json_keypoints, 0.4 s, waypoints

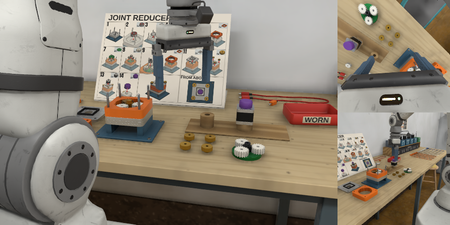R 465 -95 148, -1 0 -100, -67 74 0, 110. Base. Camera -222 -220 334, 91 21 -35, 22 -97 -1
{"arm": {"points": [465.9, -94.9, 267.7, 508.3, -143.8, 147.5, 421.5, -47.1, 147.8]}, "base": [0.0, 0.0, 0.000]}

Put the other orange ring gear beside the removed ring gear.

{"arm": {"points": [488.1, 1.8, 269.9, 505.7, -60.9, 150.0, 470.8, 64.4, 149.8]}}
